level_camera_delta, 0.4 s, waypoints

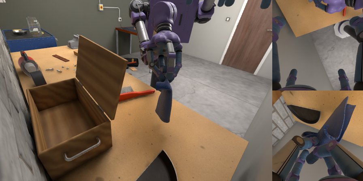R 121 230 451, 2 75 -67, 100 0 3, 4, tips 0 -9 178, -23 0 138, 0 14 180, -50 0 179. L 289 -22 528, 0 100 0, -92 0 39, 195, tips 0 110 179, 110 0 179, 0 -110 179, -110 0 179. Camera 478, 3 54 84, 100 -5 0

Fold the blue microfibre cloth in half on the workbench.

R497494490500502501496t500506497i500500500m500490494r500500500
